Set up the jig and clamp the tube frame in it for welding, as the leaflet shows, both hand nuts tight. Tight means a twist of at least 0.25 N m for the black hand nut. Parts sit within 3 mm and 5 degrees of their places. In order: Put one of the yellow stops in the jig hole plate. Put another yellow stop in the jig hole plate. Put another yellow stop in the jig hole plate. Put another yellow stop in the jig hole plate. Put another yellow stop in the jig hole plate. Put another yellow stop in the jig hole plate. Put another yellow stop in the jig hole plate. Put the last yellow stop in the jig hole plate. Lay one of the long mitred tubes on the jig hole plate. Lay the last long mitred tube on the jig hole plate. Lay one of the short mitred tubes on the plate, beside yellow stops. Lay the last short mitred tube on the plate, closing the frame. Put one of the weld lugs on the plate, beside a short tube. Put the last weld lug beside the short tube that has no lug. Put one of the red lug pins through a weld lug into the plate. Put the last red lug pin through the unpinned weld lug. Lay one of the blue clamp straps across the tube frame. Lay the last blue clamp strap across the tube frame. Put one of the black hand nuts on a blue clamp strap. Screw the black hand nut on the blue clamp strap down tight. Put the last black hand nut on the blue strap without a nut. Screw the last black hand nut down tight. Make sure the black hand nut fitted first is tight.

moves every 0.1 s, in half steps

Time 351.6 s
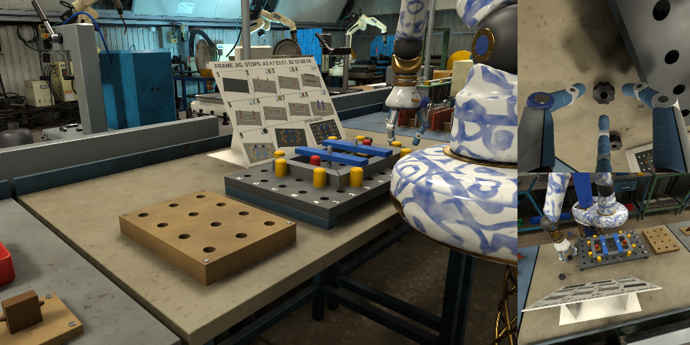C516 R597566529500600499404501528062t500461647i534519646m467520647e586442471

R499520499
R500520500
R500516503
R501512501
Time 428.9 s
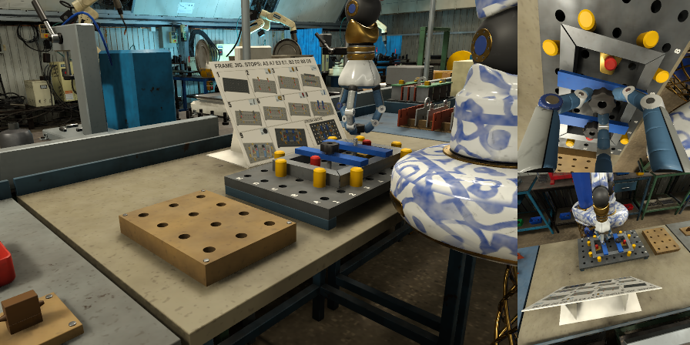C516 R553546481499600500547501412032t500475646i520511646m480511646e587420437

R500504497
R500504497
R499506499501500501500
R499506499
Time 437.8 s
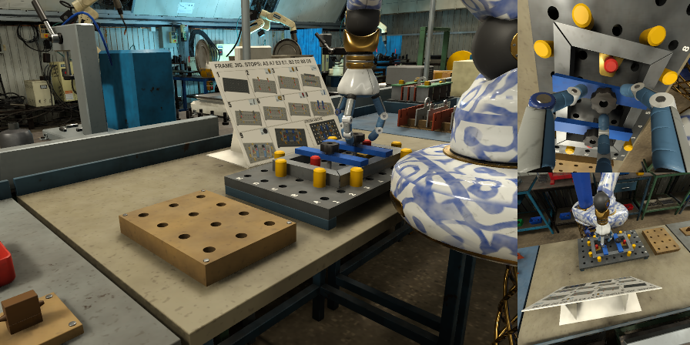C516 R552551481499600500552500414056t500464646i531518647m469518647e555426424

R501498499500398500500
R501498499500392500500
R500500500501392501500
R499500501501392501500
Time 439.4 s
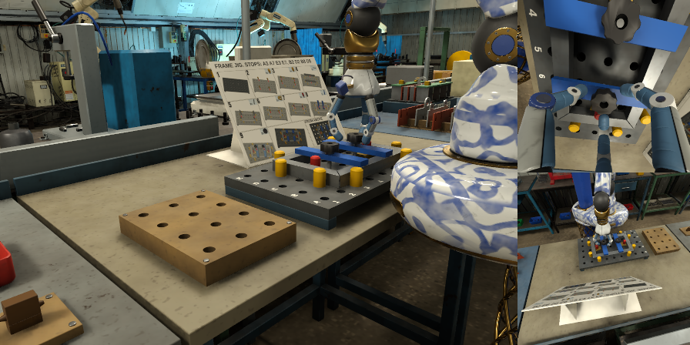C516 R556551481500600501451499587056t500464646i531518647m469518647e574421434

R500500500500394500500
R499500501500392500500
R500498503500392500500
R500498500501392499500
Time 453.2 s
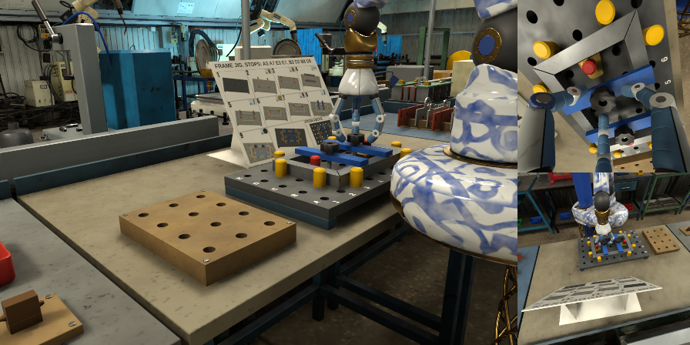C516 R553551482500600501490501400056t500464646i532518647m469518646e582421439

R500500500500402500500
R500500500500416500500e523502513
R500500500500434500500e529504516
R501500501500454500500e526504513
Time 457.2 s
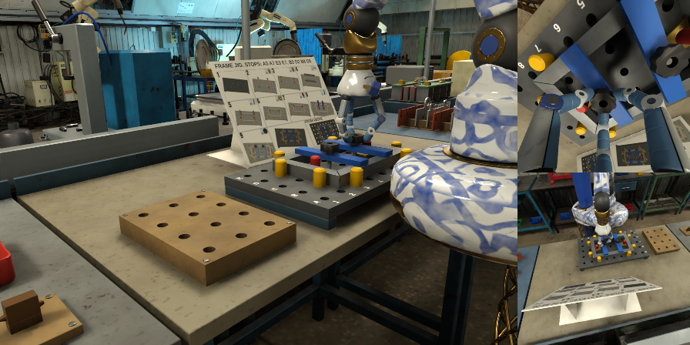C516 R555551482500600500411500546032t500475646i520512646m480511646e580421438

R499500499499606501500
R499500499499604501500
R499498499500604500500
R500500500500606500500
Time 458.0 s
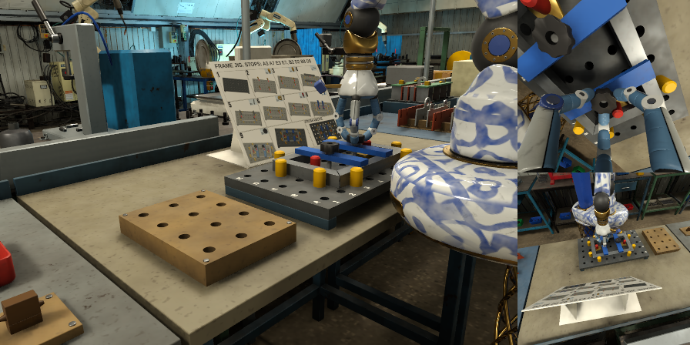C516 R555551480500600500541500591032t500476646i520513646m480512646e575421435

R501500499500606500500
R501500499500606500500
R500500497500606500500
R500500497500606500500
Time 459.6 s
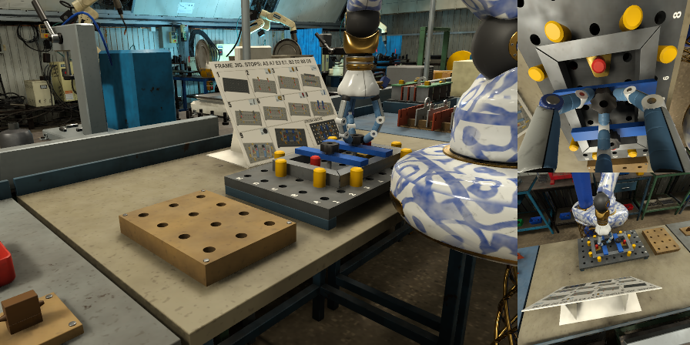C516 R553551482500600501508501400032t500476646i521512646m480512646e555426425

Re493504496
hold
Rt499518492i475490487m524487487
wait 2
Rt499512495i482493492m518491492
Rt500504499i494498498m505497498
Rt500499500i501500500m499500500
R499500499t500499500i501501500m499501500
Rt500499500i501501500m499501500
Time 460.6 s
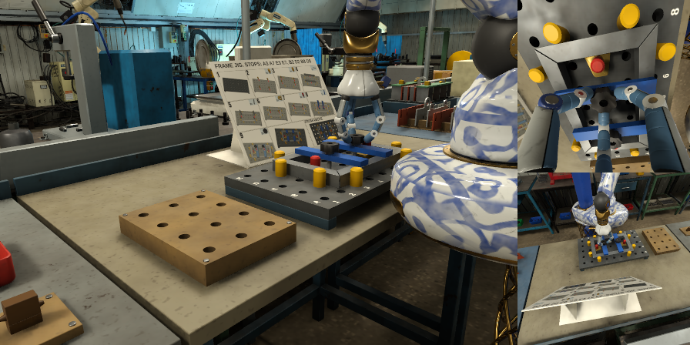C516 R552551482500600501507501400037t500473647i523513647m478513646e554426424

Rt500498500i501501500m498501500
Rt500494500i505504500m494503500
Rt500490499i508506499m492505500
Rt500493500i507504500m493504500
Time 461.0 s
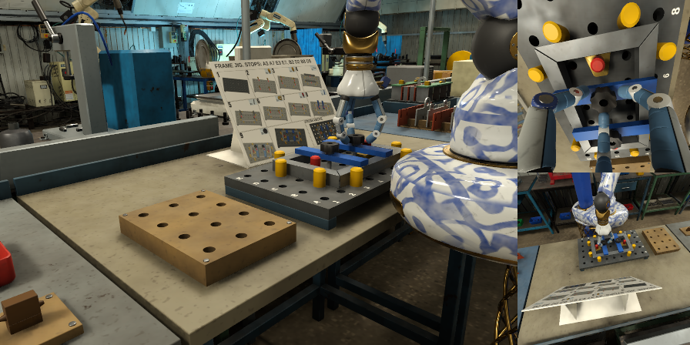C516 R552551482500600501507501400051t500465646i529517646m472517646e554426424

Ri504502500
hold
Rm499500500
R501498499e491504495
Re488506492
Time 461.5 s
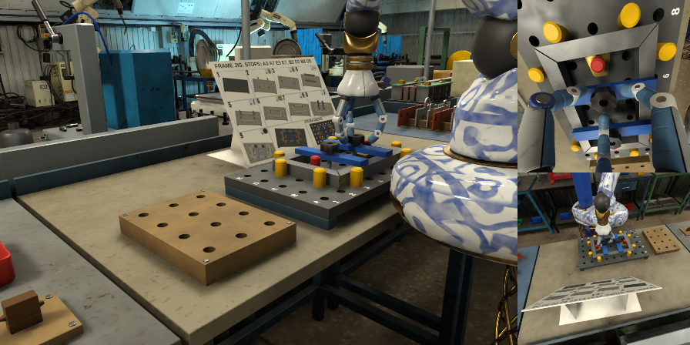C516 R552551481500600501507501400056t500464647i531518646m469518646e553427424

hold
Re488506495
R500500500499496501500e484508494
R499500501500482500500e490506496
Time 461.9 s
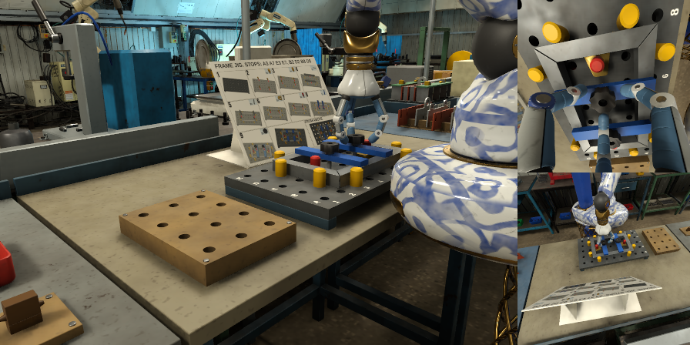C516 R553551481500600500508500400056t500464647i531518646m469518646e551428423

R499500501500462500500e503498503
R500500500500440500500
R500500500500422500500
R500500500500408500500
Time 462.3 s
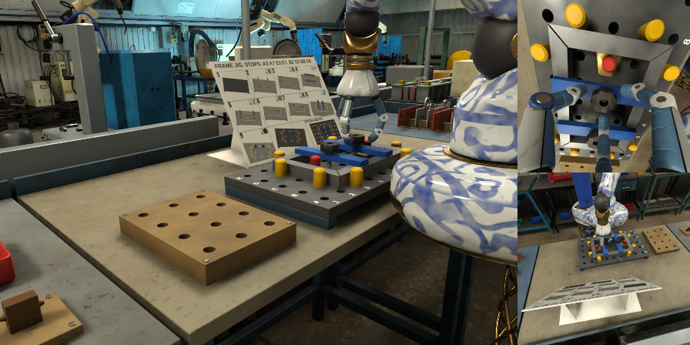C516 R552551481500600500546500411056t500464647i531518646m469518646e553427424

R500498500500396500500e543482521
R501498501500390500500
R501498501501390501500
R500500500501392501500
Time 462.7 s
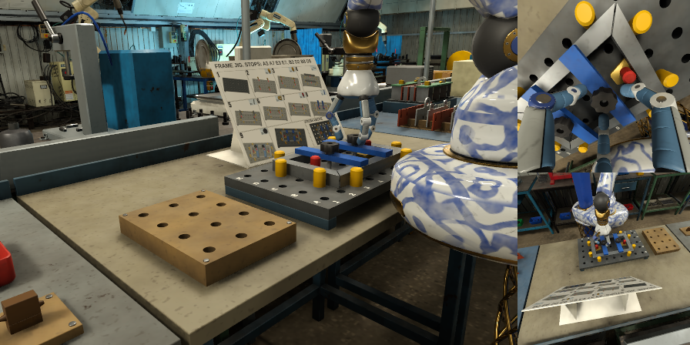C516 R553551480500600500595500468056t500464647i531518646m469518646e561424428

R499500499500390500500
R500500500500390500500
R500500500500390500500
R500498500500392500500
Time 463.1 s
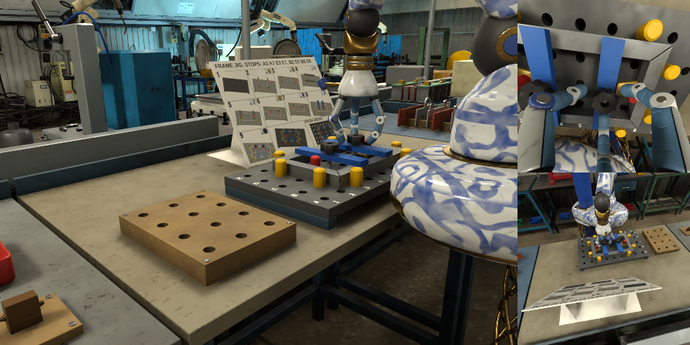C516 R554551479500600500589500545056t500464647i531518646m469518646e566422431

R500498500500392500500
R500500500500392500500
R500500500500390500500
R500498500500390500500
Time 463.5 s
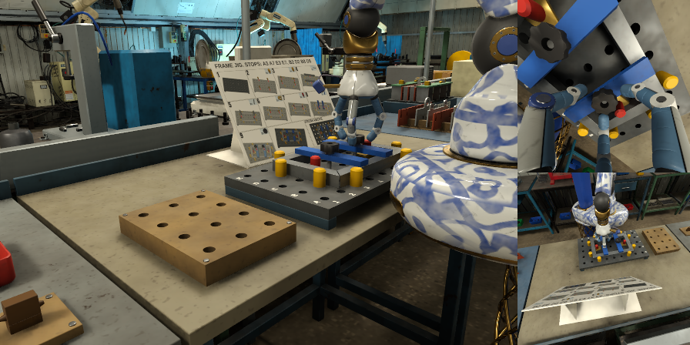C516 R555551479500600500531500595056t500464647i531518646m469518646e570421433

R500498500500392500500
R500500500500390500500
R500500500500390500500
R500500500500390500500
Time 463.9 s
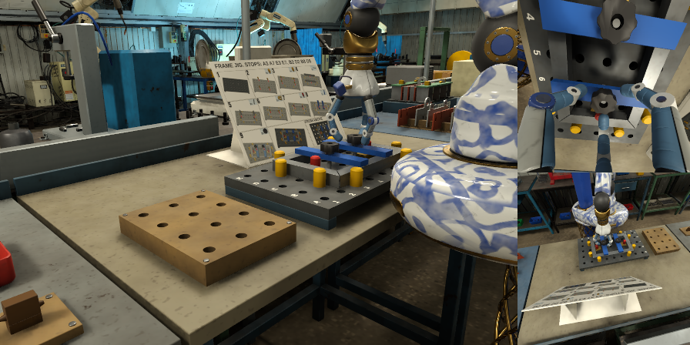C516 R555551481500600500454500589056t500464647i531518646m469518646e574421434

R500500500500392500500
R500500500500392500500
R500498500500390500500
R500498500500390500500
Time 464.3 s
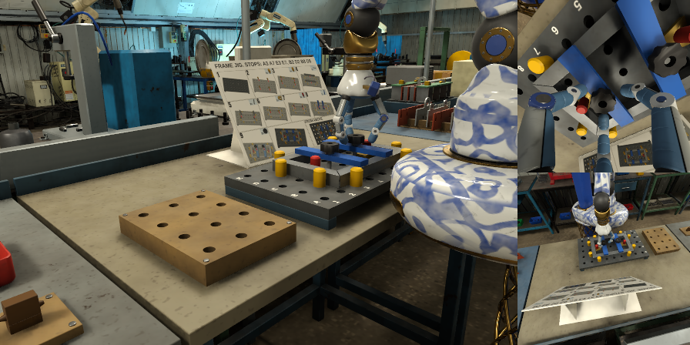C516 R555551482500600500405500530056t500464647i531518646m469518646e577421436

R500500500500390500500
R500500500500390500500
R500500500501390499500
R500500500500390500500
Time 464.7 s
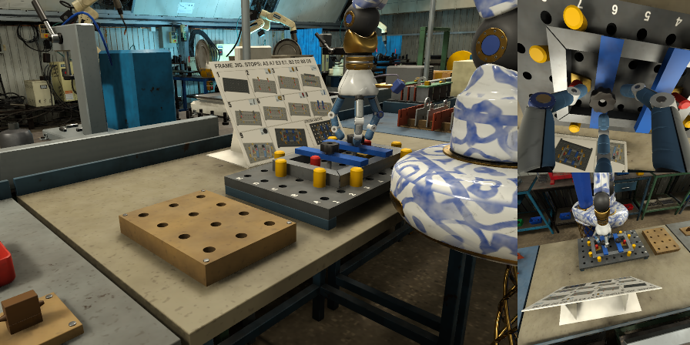C516 R554551482500600500412500453056t500464647i531518646m469518646e580421438

R500500500500392500500
R500500500500390500500
R501500499501390501500
R501500499501390501500
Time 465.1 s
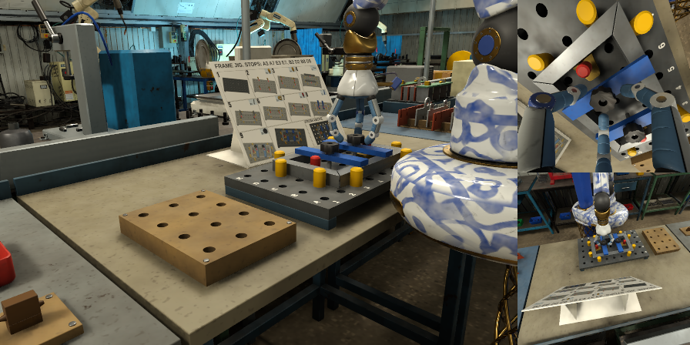C516 R553551482500600500471500404056t500464647i531518646m469518646e583421439

R500500500500392500500
R499500501500402500500
R500500503500414500500e523504513
R500500500500434500500e529504516
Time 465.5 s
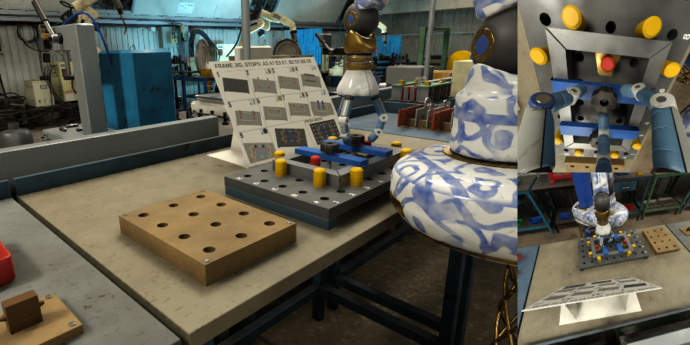C516 R552551481500600500540500409056t500464647i531518646m469518646e586422442

R500498500500454500500e528504514
R500498500500476500500e516502509
hold
hold
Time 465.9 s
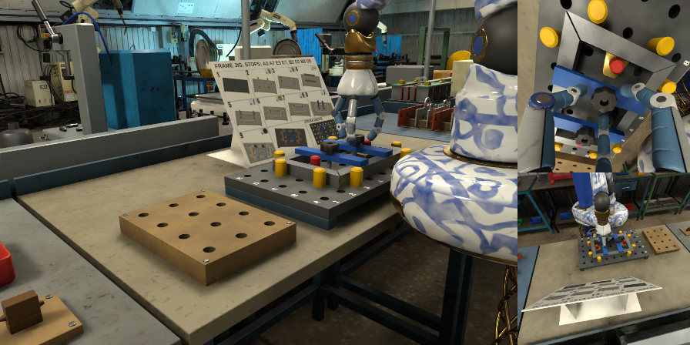C516 R552551481500600500559500419056t500464647i531518646m469518646e590422444

hold
Rt500505500i496498500m504498500
hold
Rt500505500i496498500
R500500500t500505500i496498500m503498500
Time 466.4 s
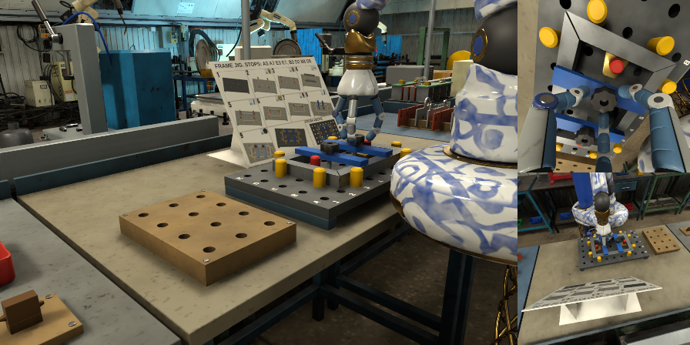C516 R552551481500600500559500419048t500469646i528516646m473516646e590422444

Rt500505500i496498500m503498500
Rt500505500i497498500m503498500
Rt500505500i497498500m503498500
R500500500t500505500i497498500m503498500
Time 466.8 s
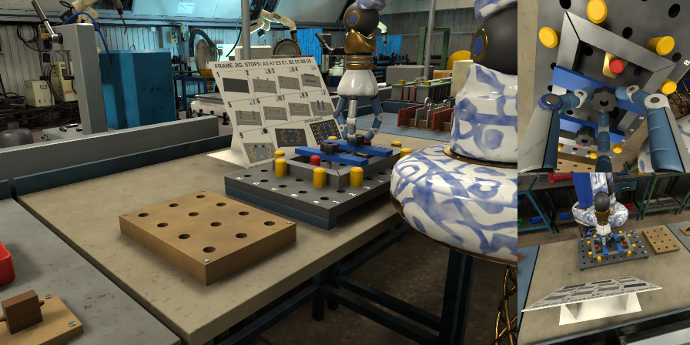C516 R552551481500600500559500419038t500474647i524514646m476514646e590422444

Rt500499500i496498500m503498500
Ri501500500m503498500
Rt500499500m504498501e507502504
R500502500t500508498i493495497m506497498
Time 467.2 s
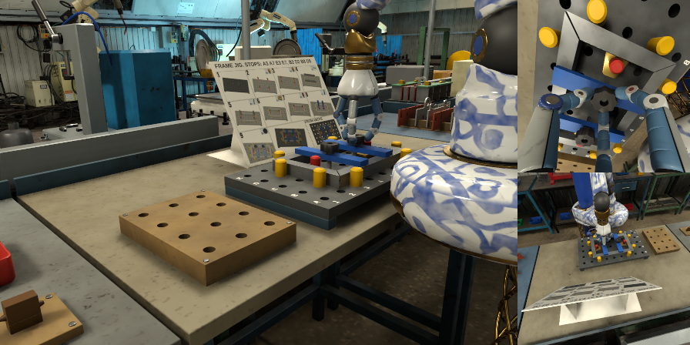C516 R552551481500600500559500419037t500473647i524514647m479512647e590422444

Rt500516494i482489492m516491492
Rt500518493i479488490m519489489e509502505
hold
Re512502505
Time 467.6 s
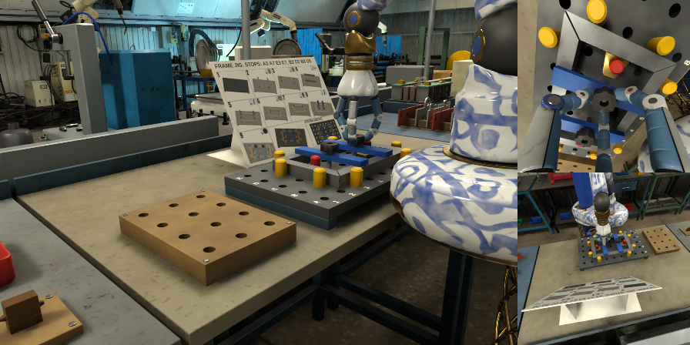C516 R552551481500600500559500419032t500476646i522513646m480512646e592423445

R501500499500508500500t500516493
R501500499500522500500
R501500499500540500500t500517492i480488490m519488489
R503500500500558500500t500520491i477486488m521487488
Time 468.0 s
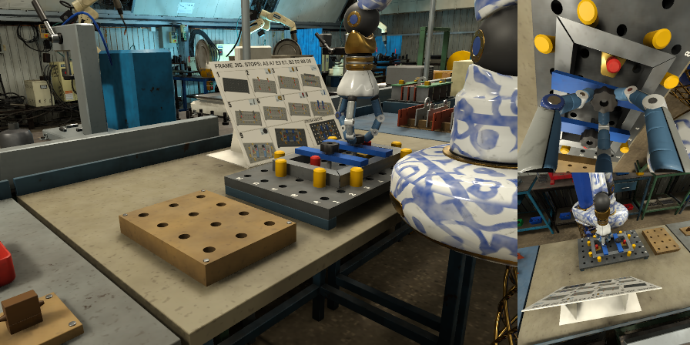C516 R552552481500600500546500411032t500476646i522513646m480512646e592423445

R503498500500578500500t500522489i475485485m524485485
R501498499500596500500t500523489i474484485m525485484
R501500499500606500500
R501500499499608501500
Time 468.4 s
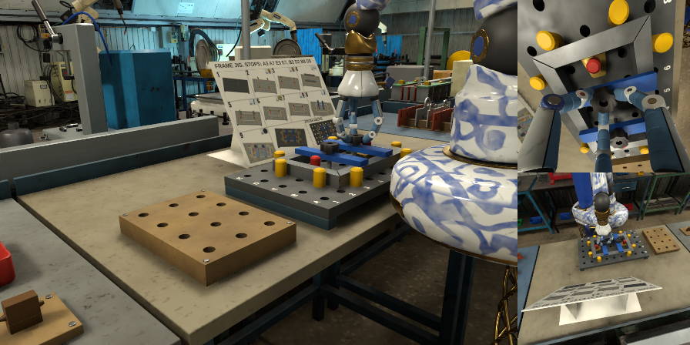C516 R553552482500600501484501401032t500476646i521513646m480511646e588422442

R501498499499608501500
R501498499499608499500
R501500499499606499500
R501498499500606500500
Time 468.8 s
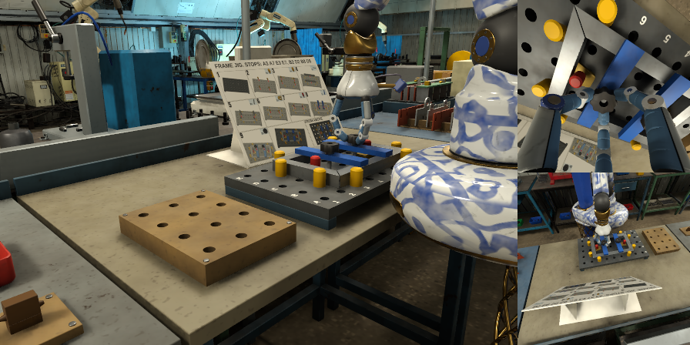C516 R554552483500600500420500440031t500476646i521513646m480511646e584422440

R503498497499608501500
R501500496499608501500
R501500496500608500500
R501500496500608500500
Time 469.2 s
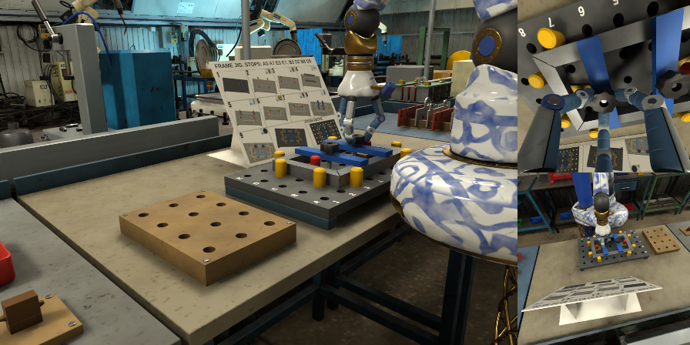C516 R555552482500600501401500512032t500477646i520514646m480512646e581421438

R500500497499608501500
R500500497499610501500
R499500499500608500500
R497500497500608500500e490500496
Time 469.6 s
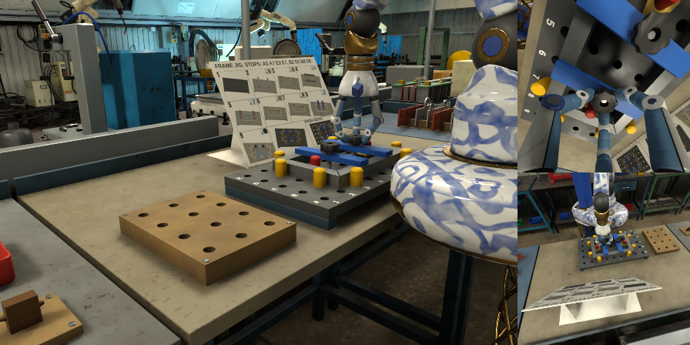C516 R556552481500600500437500578031t500477646i520514646m480512646e578421437

R499500499500608500500
R499502499499608501500
R499502499499608501500
R499502499500606500500
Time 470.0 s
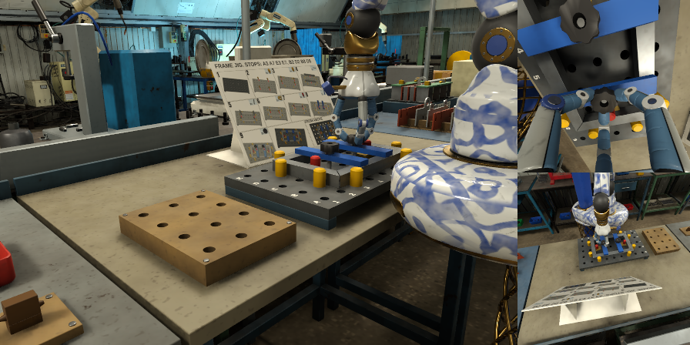C516 R556552480499600500509500600031t500477646i521514646m480512646e576421436

R497500497500594500500
R499500499500578500500i475482485
R499500499500564500500
R499500499500558500500
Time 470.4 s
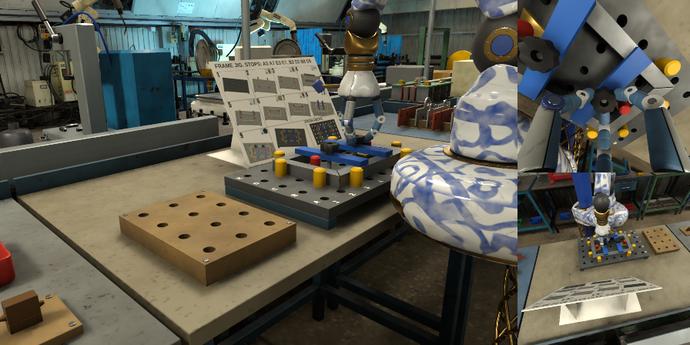C516 R555552479499600500562501578031t500477646i521513646m480512646e573421434

R499500499500558500500t499520490i477484486m521484487
R499500499500558500500t499522489i475482484m524483485
R499500499500558500500t499522489
R499500499500558500500
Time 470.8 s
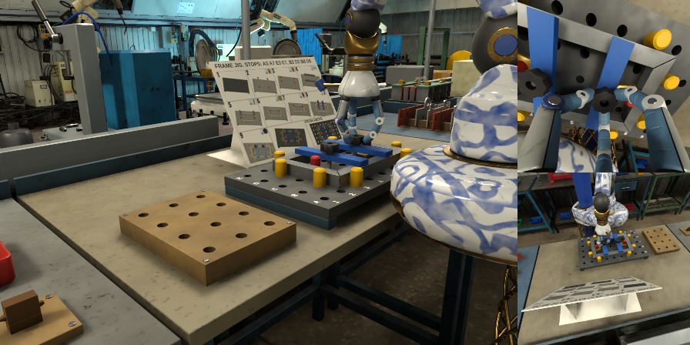C516 R554552479499600500589501546031t500477646i521513646m480512646e571422433

R499498499500558500500t499520490i477484486m521485487
R500498500500556500500t499522489i474483484m523483485
R500498500500556500500t499519491i478485487m520485488
R500498500500558500500t499518492i481486489m517487490
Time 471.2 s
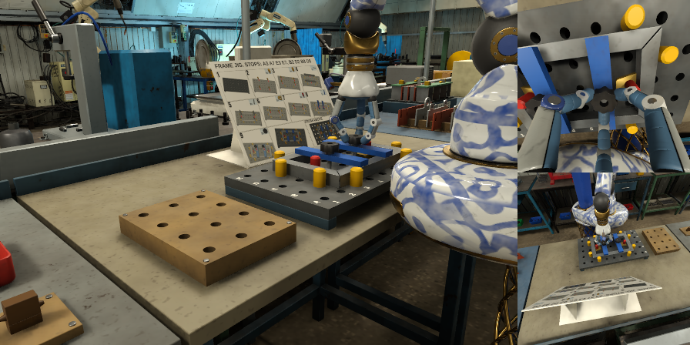C516 R553552479499600500600501506032t500477646i521513646m480512646e569422432

R500498500500558500500t499516492i482487490m516488491
R500498500500558500500
R500498500500558500500t499517492
R500498500500558500500e494502497
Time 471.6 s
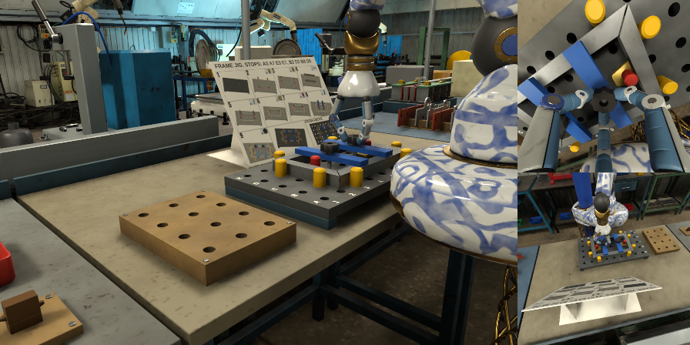C516 R553552480499600500593501464032t500476646i521512646m480512646e567422431

R500498500500558500500e490502496
R500498500500558500500t499517492i481489490m515487491e484504494
R500498500500558500500t499520491i479488488m517486489
R501498501500558500500t499522489i476487486m520484487
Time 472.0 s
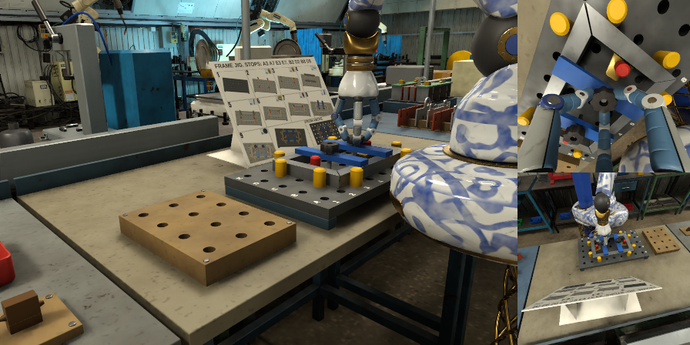C516 R552552480500600500571501430032t500476646i522511646m481513646e564423430

R501498501500548500500t499524488i473486484m522482485
R501498501500534500500t499524488
R501500501500486500500i472488485m520480486
Ri472489485m519479486
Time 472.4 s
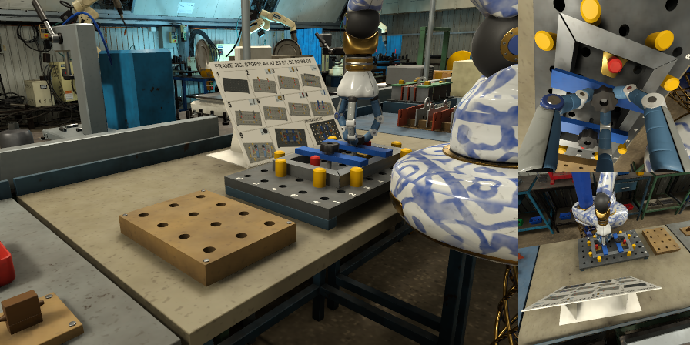C516 R552552480500600501558501418031t500476646i523511646m482513645e562423429

hold
hold
hold
R500500500500508500500
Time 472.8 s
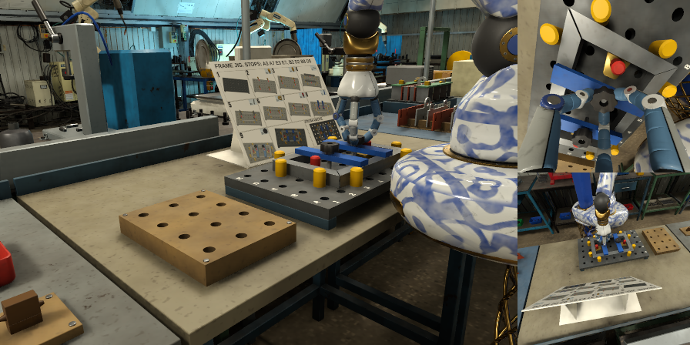C516 R552552480500600500563501422031t500476646i521512646m481512646e563423429

R500500500500514500500
R501500501500516500500
R501498501500514500500
R500498500500516500500
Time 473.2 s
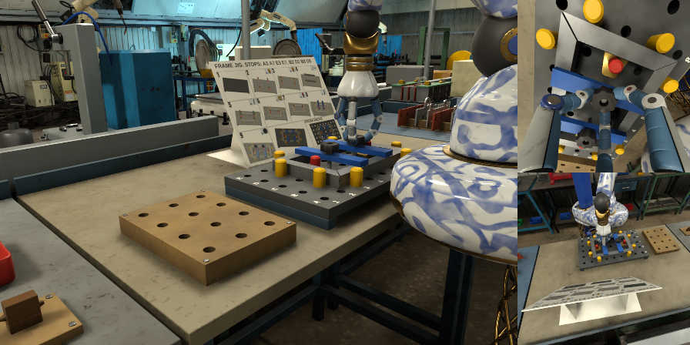C516 R552552481500600501555501417031t500476646i522511646m482513646e562423429

R500500500500516500500i472489485m520478485
R500500500500514500500
R501500501500510500500
R501500501500508500500
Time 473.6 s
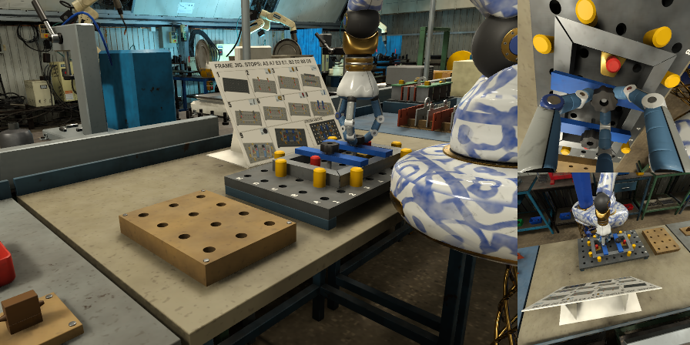C516 R552552481500600501549501413031t500476646i523511646m482513646e561424428

R500500500500500500500i472491485m518477485
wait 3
Ri471492485m518476485
Rt500522490i476489488m519480486
Rt500510496i488496495m509491495
Rt500499500i500500501m500500501
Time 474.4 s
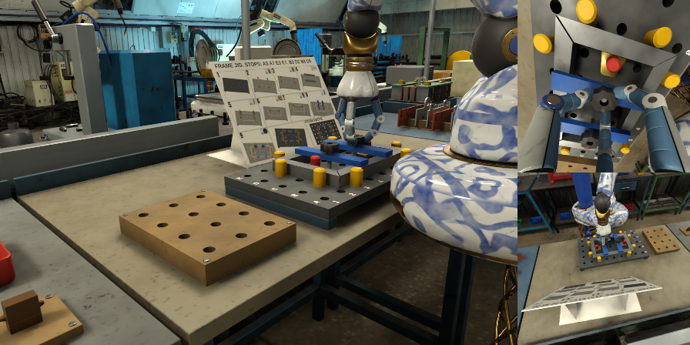C516 R552552481500600501550501413033t500476646i524511646m482514646e561423428

Rt500499500i500501500m499500500
Rt500499500i500501500m498500500
Rt500499499i501501499m498500499
Rt500497500i503502500m496501500
Rt500490500i508506500m488504500
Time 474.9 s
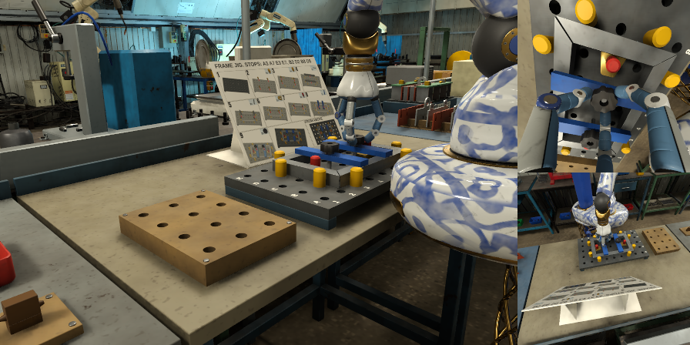C516 R552552481500600501549501413040t500472646i526513646m479515646e561424428

Rt500489500i508506500m488505500
Rt500493500i505504500m491503500
Ri502502500
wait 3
R501500501
